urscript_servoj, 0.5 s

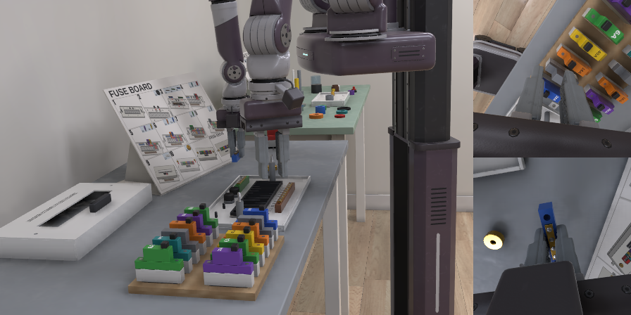R joints -12 35 60 89 7 -5 -70, 317 -136 59, 1 -1 -100, 96 -26 1, 13. L joints 56 37 30 91 1 22 -138, 282 510 169, 0 0 -100, 99 14 0, 23. Torso joints 849. Base. Camera 378 1518 427, -3 -97 -22, -100 5 -6
servoj([-0.2059, 0.6069, 1.0490, 1.5598, 0.1209, -0.0791, -1.2181]) # right
rq_move(220) # right
servoj([0.9690, 0.6383, 0.5318, 1.5828, 0.0136, 0.3876, -2.4120]) # left
rq_move(192) # left
set_torso([0.849])
set_base([0.000, 0.000, 0.0000])

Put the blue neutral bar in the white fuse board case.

servoj([-0.3986, 0.7329, 0.8565, 1.5470, 0.0415, 0.0024, -0.9267]) # right
rq_move(254) # right
servoj([0.9685, 0.6365, 0.5359, 1.5790, 0.0144, 0.3891, -2.4124]) # left
set_base([0.000, 0.000, -0.0001])
